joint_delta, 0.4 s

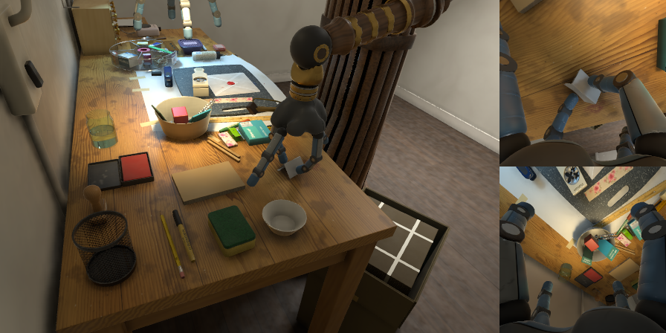R joints 18 44 -81 92 44 -98 -22, 583 73 277, 0 0 -100, 0 100 0, 195, tips 0 -110 179, 109 0 179, 0 109 179, -109 0 179. L joints -56 -28 56 92 24 -76 110, 396 455 26, 0 0 -100, 39 -92 0, 32, tips 0 26 179, 143 0 160, 0 -26 179, -139 0 164. Torso joints 624. Camera 754 1012 489, -32 -74 -60, -93 36 5

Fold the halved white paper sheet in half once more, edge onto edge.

L502499500507501494501499t500500500i503500497m500501500r493500494
